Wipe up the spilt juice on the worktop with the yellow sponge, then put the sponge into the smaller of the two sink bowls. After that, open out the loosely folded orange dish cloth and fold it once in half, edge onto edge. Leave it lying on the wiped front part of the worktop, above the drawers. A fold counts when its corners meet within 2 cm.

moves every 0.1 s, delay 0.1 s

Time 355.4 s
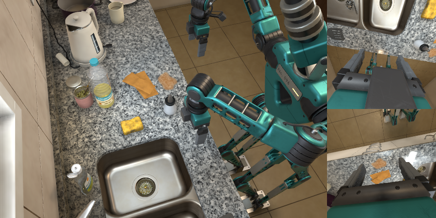C555 R533702471500600500529500404094e580650528 L524701371500600500471500596094e587659333

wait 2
R498499503499503500500
R496499507498507501500
R494499511498511502500
R492499514497515503500
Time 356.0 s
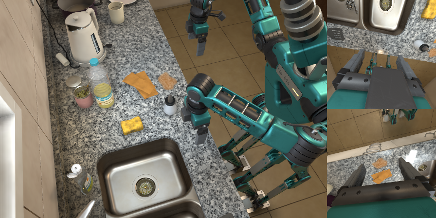C555 R532702473499600498522498403094e581652530 L524701371500600500471500596094e587659333

R489498518495519503500
R488499522494523502500
R487502525493527502500
R486504527492529502500
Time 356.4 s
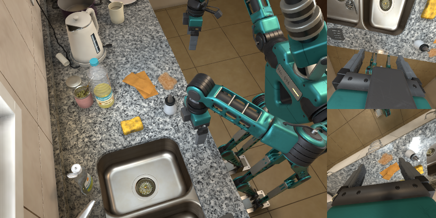C555 R527702482494599491490491401094e585658537 L524701371500600500471500596094e587659333

R486507529491532500500e507528518
R486511529490534499500e505533518
R485515527489535497500e504536517
R484519524487536496500e501536513
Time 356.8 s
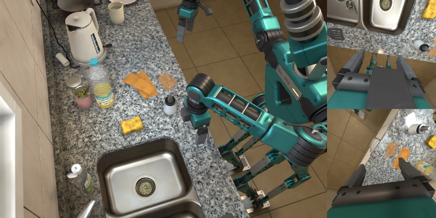C555 R521706494487597481444477421094e587673545 L524701371500600500471500596094e587659333

R483525519487537494500e498538510
R482528513487536492500e494540507
R482531505487535490500e488541503
R480533497488534488500e484542498
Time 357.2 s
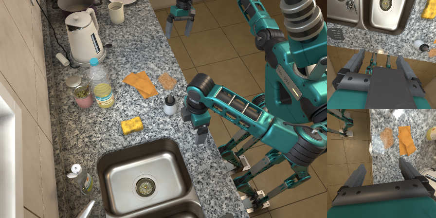C555 R513717502483594469409473469094e585691548 L524701371500600500471500596094e587659333

R479533488489532487500e477540493
R478532479490530486500e474537488
R477529470491528486500e472531484
R476526463494526487500e468526479
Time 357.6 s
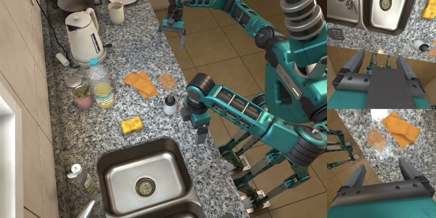C555 R503732495486591461402493519094e573707543 L524701371500600500471500596094e587659333

R477521458496525488500e466520475
R479515454498523489500e467514473
R481511451500521490500e466507470
R482506451502520492500e467502468
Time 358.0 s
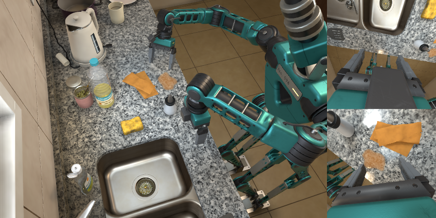C555 R493740475489592461416512553094e557714530 L524701371500600500471500596094e587659333

R483501452503519494500e469497467
R485497453504518497500e472493467
R488494456504517499500e476490469
R489491460504516501500e479487470
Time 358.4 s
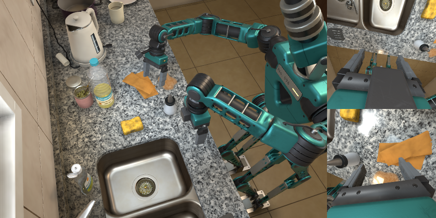C555 R486740453486594470435515575094e545711515 L524701371500600500471500596094e587659333

R490489464505515502500e482485471
R492488469505514503500e485485473
R493488473504512505500e489485478
R494489477503510505500e492485482
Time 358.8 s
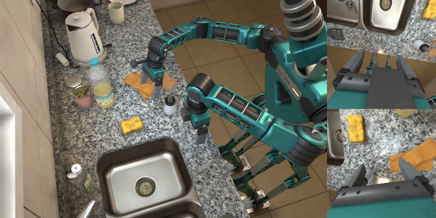C555 R482735438478596481453507588094e538704503 L524701371500600500471500596094e587659333

R495490481502509504500e493486483
R496491486502507504500
R497493490501505503500
R499495494501503502500
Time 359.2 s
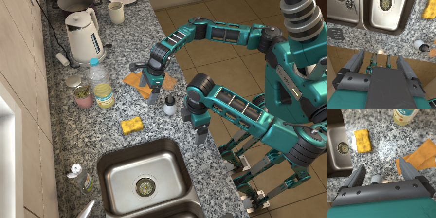C555 R480731430469594487465501594094e535700496 L524701371500600500471500596094e587659334

R500498497
hold
hold
R497502497
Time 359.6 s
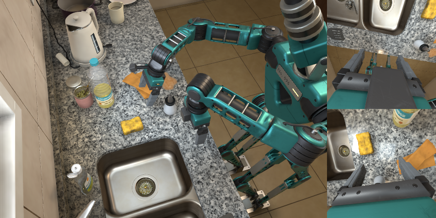C555 R480730429468594489466500594094e535699495 L524701371500600500471500596094e587659333

R494504492500501500497
R490508485
R485511478499500501494
R481514472
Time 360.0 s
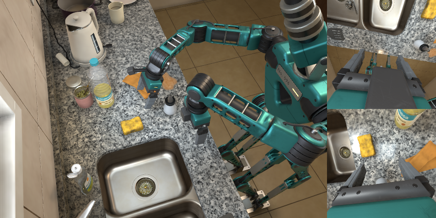C555 R478732426468594489467500595091e534700491 L524701371500600500471500596094e587659334

R480516469500500500497
R481516472
R484516477500500501497
R489518484
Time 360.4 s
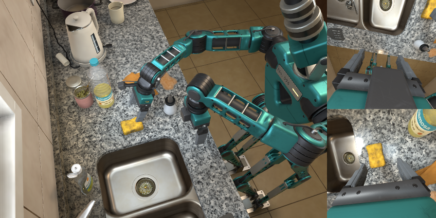C555 R468740412468594489467500594082e533701472 L524701371500600500471500596094e587659334

R493520491500501501497
R496521495
R497520497499500500500
R498516498
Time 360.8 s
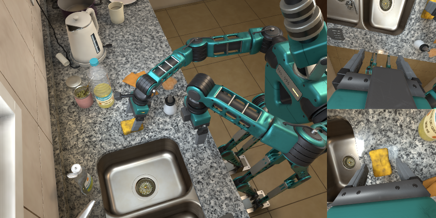C555 R466749408467594489468500595079e534705467 L524701371500600500471500596094e587659333

R499511499
R500506500
hold
hold
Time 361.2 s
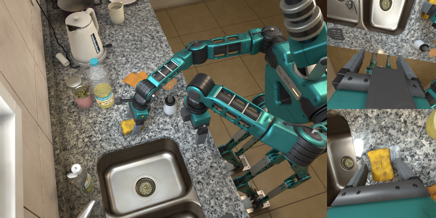C555 R465753407468594488468501595079e534706467 L524701371500600500471500596094e587659333

hold
R500500500500500500460
R500500500500500500460
R500500500500500500460
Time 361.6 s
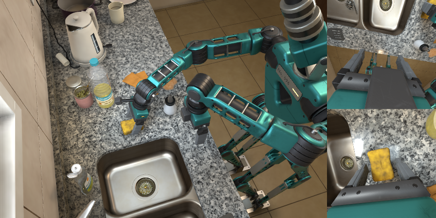C555 R465753408468594488468501595079e534706467 L524701371500600500471500596094e587659333

R500500500500500500460
R500500500500500500463
hold
hold
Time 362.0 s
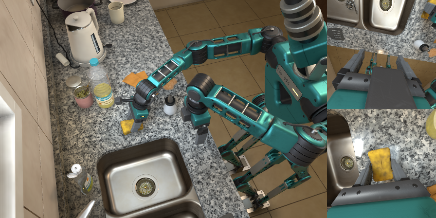C555 R465753407467594488468501595045e534706467 L524701371500600500471500596094e587659333

hold
hold
hold
hold
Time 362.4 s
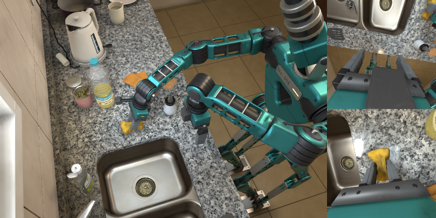C555 R465752407467594488468501595032e534706467 L524701371500600500471500596094e587659333

hold
R501496502
R503490505
R506479509
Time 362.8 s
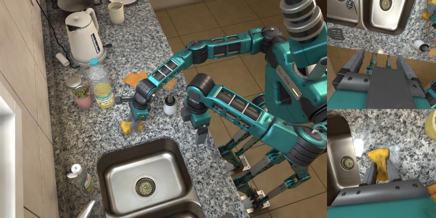C555 R465751408467594488468501595032e533705469 L524701371500600500471500596094e587659333

R509471514
R512475523
R514484533
R515493543500501500500
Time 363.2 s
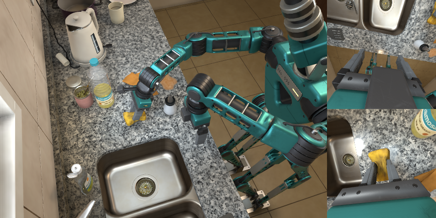C555 R469741415467594488468501595031e533702478 L524701371500600500471500596094e587659333

R518501548
R523504547500501499500
R529504544
R536504539501501499500
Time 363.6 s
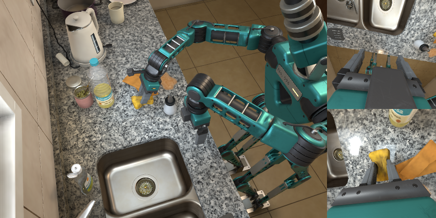C555 R479740437467594489469501595031e539704506 L524701371500600500471500596094e587659333

R540504533
R540505527500501499500
R537506523
R528510516
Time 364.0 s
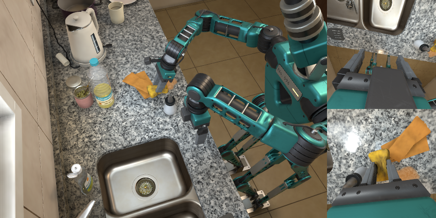C555 R494742450466594489470500596031e546705519 L524701371500600500471500596094e587659334

R519515510
R512519505
R508520503
R506518502e504500504
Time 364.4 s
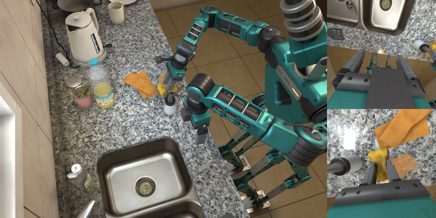C555 R503747455467594489471500596031e552707527 L524701371500600500471500596094e587659333

R504513501e503500503
R502507501
hold
R501503500
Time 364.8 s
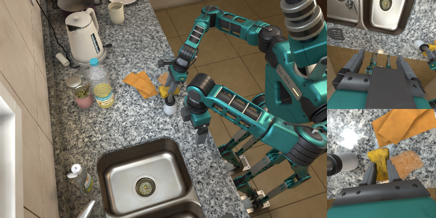C555 R505753455467594489471500596032e554707528 L524701371500600500471500596094e587658333

hold
R501502502
R498503510
R494503520
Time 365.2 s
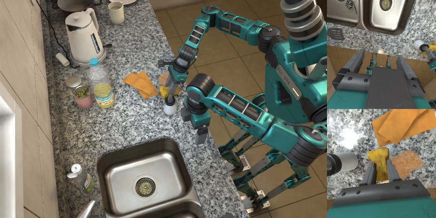C555 R505753456467594489471500596032e554707528 L524701371500600500471500596094e587658333

R490503534
R487503545
R486503549
R487503548
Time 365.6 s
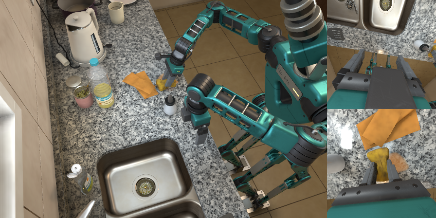C555 R501753469467594489470501595032e561705535 L524701371500600500471500596094e587658333

R494504542
R503504533
R512503512
R519503490
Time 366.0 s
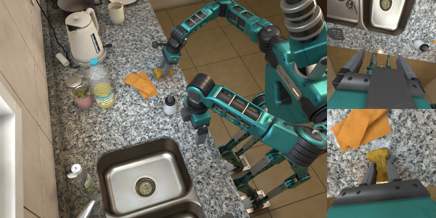C555 R499753486467594489471501596032e572702543 L524701371500600500471500596094e587658333

R520504471
R517503458
R515503452
R513503452
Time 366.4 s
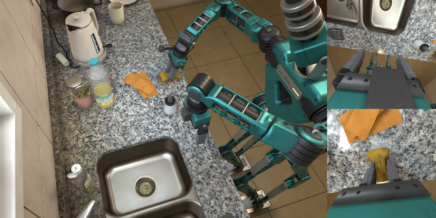C555 R507754473466594490471500596032e565705538 L524701371500600500471500596094e587658333

R506502458
R497502468
R488503489
R481503511
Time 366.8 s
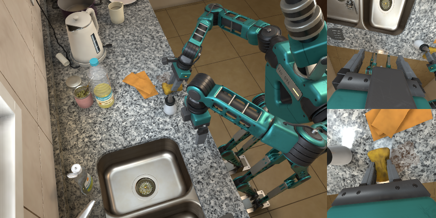C555 R508754458467594490471500596032e557708530 L524701371500600500471500596094e587658333

R480503530
R483503543
R485503549
R487503549
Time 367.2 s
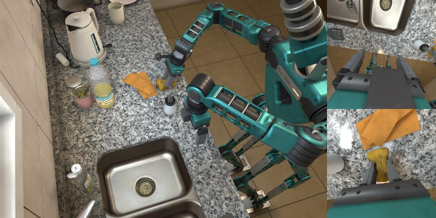C555 R500754472467594489470501595032e564706537 L525701371500600500471500596094e587658333

R495503542
R504504532
R513503510
R519503488
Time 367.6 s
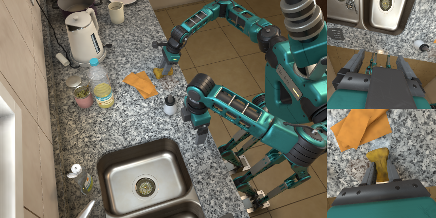C555 R499754486467594489470501596032e571703542 L524701371500600500471500596094e587658333

R519504469
R517504457
R516503452
R513503452
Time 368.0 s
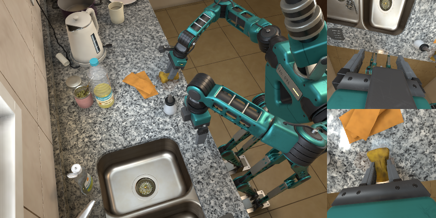C555 R506754475466594490471500596032e568704540 L525701371500600500471500596094e587658333

R505503459
R496503469
R487503491
R481503513
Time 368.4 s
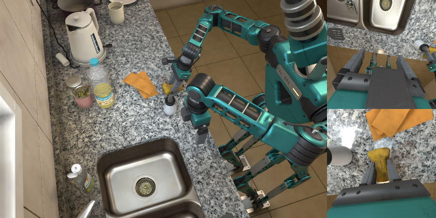C555 R508754459467594490471500596032e557710531 L525701371500600500471500596094e587658333

R481503532
R483503544
R485503549
R487504548
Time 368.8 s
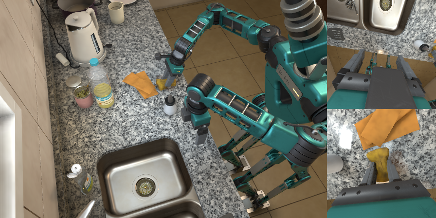C555 R500754472467594489470501595032e564707537 L525701371500600500471500596094e587658333

R496504541
R506503531
R514504509
R519504486
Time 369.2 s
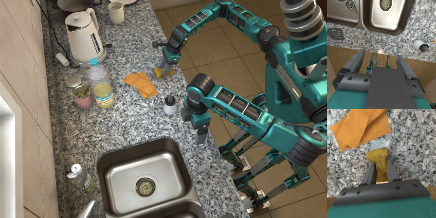C555 R499754486467594489470501596032e571703542 L524701371500600500471500596094e587658333

R519504467
R517504456
R515503451
R513503452
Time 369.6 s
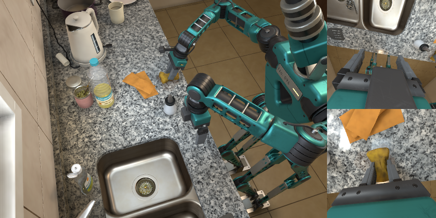C555 R507754472466594490471500596032e565707538 L524701371500600500471500596094e587658333

R504503460
R494503471
R486503493
R481503515
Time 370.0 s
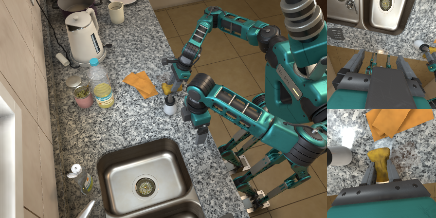C555 R507754458467594490471500596032e557711530 L524701371500600500471500596094e587658333

R481503534
R484503545
R485503549
R487504548
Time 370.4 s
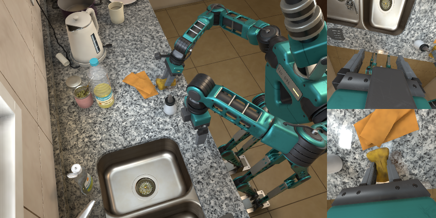C555 R501754470467594489470501595032e562709535 L524701371500600500471500596094e587658333

R497504540
R507504529
R513503507
R514504484
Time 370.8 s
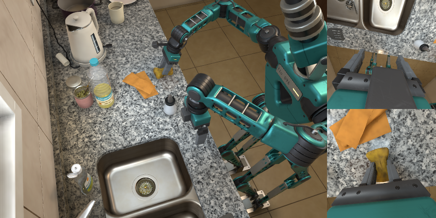C555 R499754486467594489470501596032e572704542 L524701371500600500471500596094e587658333

R512504466
R509503454
R507503450
R507503451
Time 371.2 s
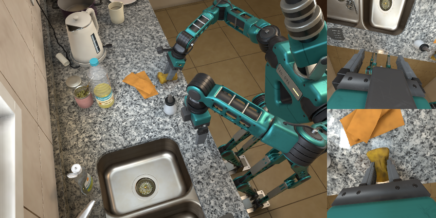C555 R504754471466594490471500596032e563709536 L524701371500600500471500596094e587658333

R506503459
R504503471
R502503484
hold
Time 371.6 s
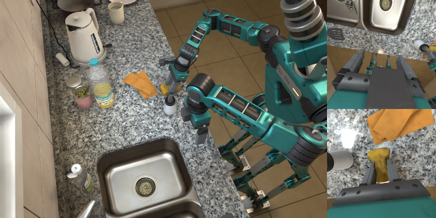C555 R506754457466594490471500596032e555713528 L524701371500600500471500596094e587658333

hold
hold
R499503504
R496503513
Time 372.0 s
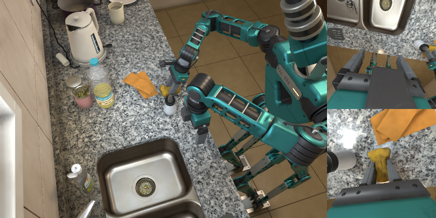C555 R506754456466594490471500596032e556713529 L524701371500600500471500596094e587658333

R491504526
R486504539
R485504547
R484504549
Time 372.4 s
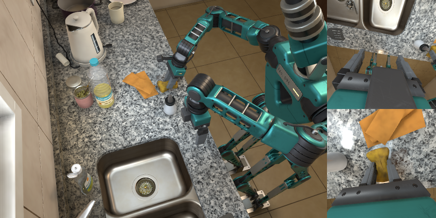C555 R502754469467594489470501595032e563709536 L525701371500600500471500596094e587658333

R488504545
R497504539
R507504523
R516504501
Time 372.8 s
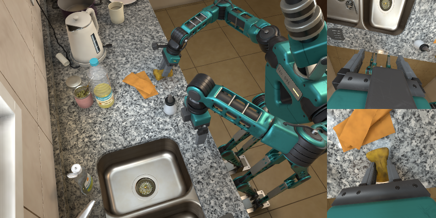C555 R499754486467594489471501596032e572704542 L524701371500600500471500596094e587659333

R520504480
R519504464
R516504454
R515503451
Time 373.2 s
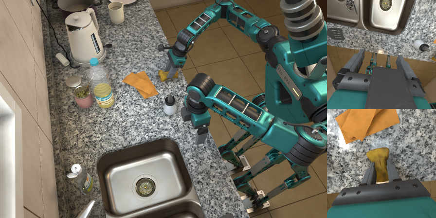C555 R506754475466594490471500596032e567708539 L525701371500600500471500596094e587658333

R511503454
R502503462
R492503479
R483504500
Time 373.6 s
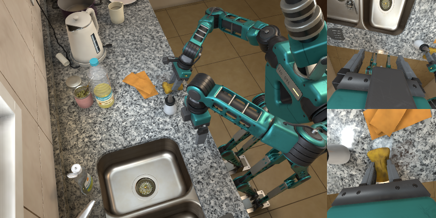C555 R509754458467594490471500596032e557714530 L525701371500600500471500596094e587658333

R480504521
R482503538
R484504547
R485504550
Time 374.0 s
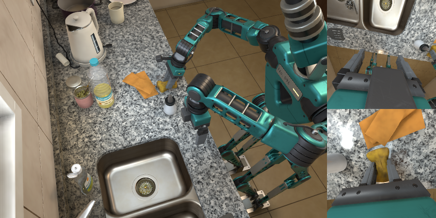C555 R502754466467594489470501595032e561712533 L524701370500600500471500596094e587658333

R490504546
R500504539
R510504522
R517504499
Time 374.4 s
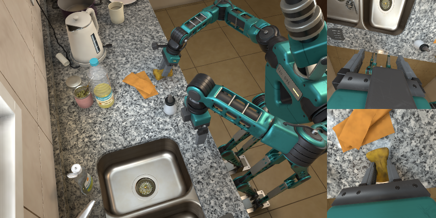C555 R499754486467594489471501596032e572705542 L524701371500600500471500596094e587659333

R519504478
R519504462
R516503453
R515503451
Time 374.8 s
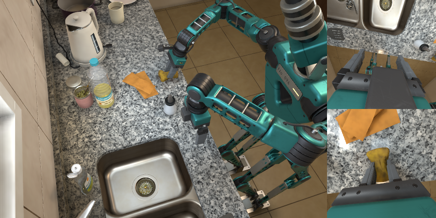C555 R506754475466594490471500596032e567709539 L525701371500600500471500596094e587658333

R509503455
R500503463
R491503480
R484504503
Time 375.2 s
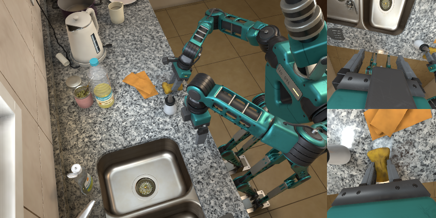C555 R508754458467594490471500596032e557715529 L524701371500600500471500596094e587658333

R481504524
R482504539
R484504547
R485504549
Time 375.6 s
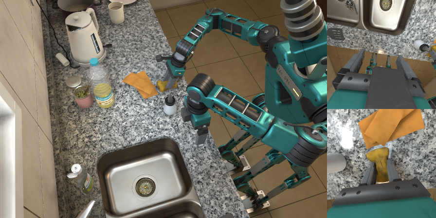C555 R501754469467594489470501595032e563711536 L525701370500600500471500596094e587658333

R491504546
R501504538
R510504520
R517504496
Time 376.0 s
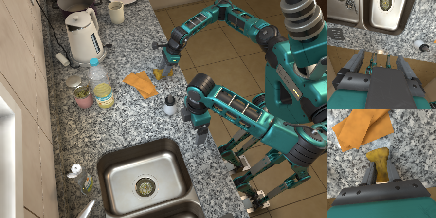C555 R498754485467594488470501595032e571706541 L524701371500600500471500596094e587659333

R519504476
R519504461
R517504453
R515503451
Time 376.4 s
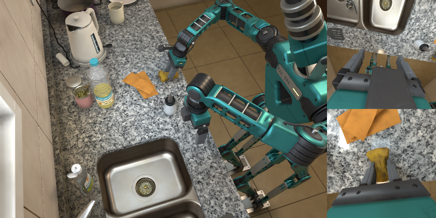C555 R506754477466594490471500596032e569708541 L525701371500600500471500596094e587659333

R509503456
R498503464
R489503482
R483504505
